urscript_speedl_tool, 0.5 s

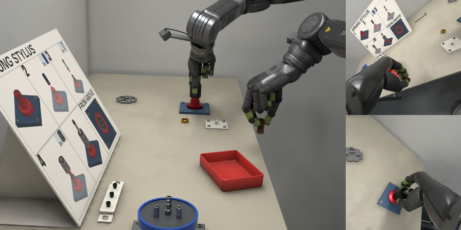R 75 358 1285, 0 100 0, 6 0 100, 28, tips 14 24 124, 24 65 126, 6 68 125, -10 43 55, -22 42 51. L 208 336 954, 0 100 0, 99 0 11, 8, tips 15 -35 125, 24 -56 126, 6 -59 125, -10 -43 56, -22 -42 51. Base. Camera 427, 1 33 94, 100 -3 0

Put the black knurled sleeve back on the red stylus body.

speedl(in_tool([0.001, 0.000, 0.001, 0.00, 0.00, 0.00]), a=5) # right
rq_move(131) # right
set_thumb([0.000, -0.018, 0.000]) # right
set_index([0.000, 0.027, 0.000]) # right
set_middle([0.000, 0.023, 0.001]) # right
set_ring([0.000, -0.001, 0.007]) # right
set_little([-0.001, -0.002, 0.006]) # right
speedl(in_tool([0.000, 0.000, 0.000, 0.00, 0.00, 0.00]), a=5) # left
rq_move(255) # left
set_thumb([0.000, 0.000, 0.000]) # left
set_index([0.000, 0.000, 0.000]) # left
set_middle([0.000, 0.000, 0.000]) # left
set_ring([0.000, 0.000, 0.000]) # left
set_little([0.000, 0.000, 0.000]) # left
set_base([0.000, 0.000, 0.000])
